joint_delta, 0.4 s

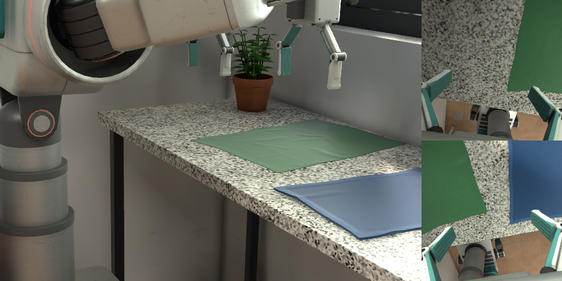R joints 114 44 -99 105 -110 113 -157, 517 -243 192, 0 0 -100, 0 -100 0, 143. L joints 99 33 -86 101 137 -119 109, 527 158 149, 0 0 -100, 0 -100 0, 144. Torso joints 275. Camera -355 -1319 443, 50 82 -26, 86 -51 3

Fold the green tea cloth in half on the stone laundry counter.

R460505510516477481668421 L458482523519472492394433
